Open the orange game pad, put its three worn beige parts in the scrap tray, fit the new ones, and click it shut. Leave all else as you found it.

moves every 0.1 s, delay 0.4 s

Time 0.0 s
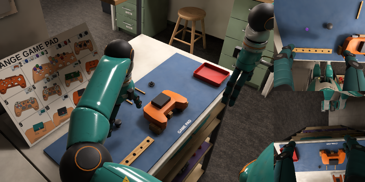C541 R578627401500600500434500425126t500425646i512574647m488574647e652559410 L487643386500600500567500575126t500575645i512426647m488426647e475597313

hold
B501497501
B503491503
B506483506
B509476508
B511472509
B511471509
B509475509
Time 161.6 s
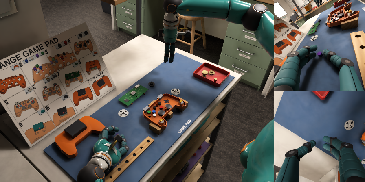C541 R532653484500600500498500400019t500481646i512518647m488517647e604597462 L481670391523536590578549461016t500518645i512487646m488484647e484647265

L501493501490495503500i500499500
L502496501484492504500
L502497500480489506500
L500497501477487507500
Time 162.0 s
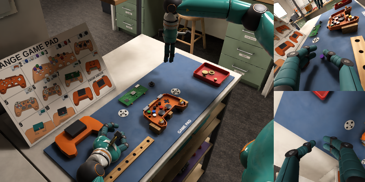C541 R532653484500600500498500400019t500481646i512518647m488517647e604597462 L481666390522536590578549461016t500518645i512485646m488484647e484646265

L500497502475486507500
L500497502473486507500
L500497503472487508500
L501498503472487508500
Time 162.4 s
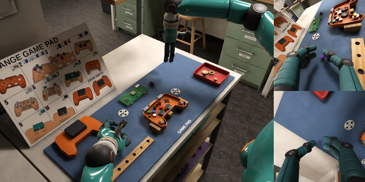C541 R532653484500600500498500400019t500481646i512518647m488517647e604597462 L482664391512553584579546460016t500517645i512485646m488484646e480631268

L501499503472488508500
L501501503472489508500e502482562
L502502503471489507500
L503502504471490507500e514475563
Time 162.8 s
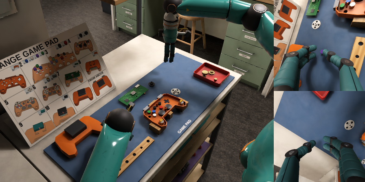C541 R532653484500600500498500400019t500481646i512518647m488517647e603597462 L481664391487583554583539460016t500517645i512484646m488484646e474625286

L503503504472491508500e519469558
L501502503475492508500e522471550
L501502502480493506500e521480540
L501501501486495503500e516488527
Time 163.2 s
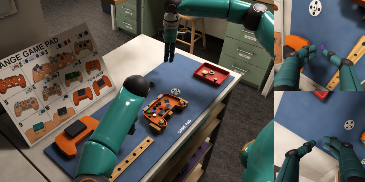C541 R532653484500600500498500400019t500481646i512518647m488517647e603597462 L481664391470595512586532460016t500517645i512484646m488484646e475618313

L500501500492498502500e510493516
L500500500497499501500
hold
hold
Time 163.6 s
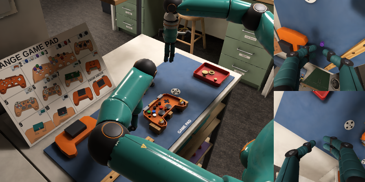C541 R532653484500600500498500400019t500481646i512518647m488517647e604597462 L481664391461588473587527459016t500517645i512484646m488484646e484606335

hold
hold
hold
hold
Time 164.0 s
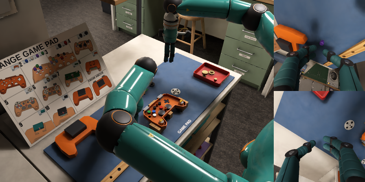C541 R532653484500600500498500400019t500481646i512518647m488517647e604597462 L481665391460585466588525460016t500517645i512484646m488484646e487605339

hold
L499504500e502495502
L499509500e502496502
L500510500e502499504
L500510500e502498503
L501507501e502497502
L501504501e502498503
Le501498501
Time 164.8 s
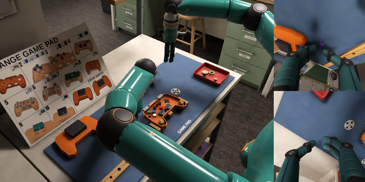C541 R532653484500600500498500400019t500481646i512518647m488517647e604597462 L481666391460585466588525460016t500517645i512484646m488484646e487604340

L500501500
hold
L500501499499500500500
hold
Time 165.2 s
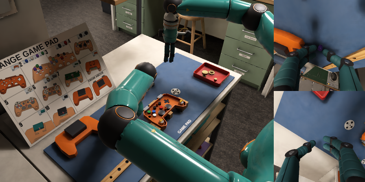C541 R532653484500600500498500400019t500481646i512518647m488517647e604597462 L481670391460585466588525460016t500517645i512484646m488484646e488603341

L500500500
L499499500
L499499499e501494499
Le501494499
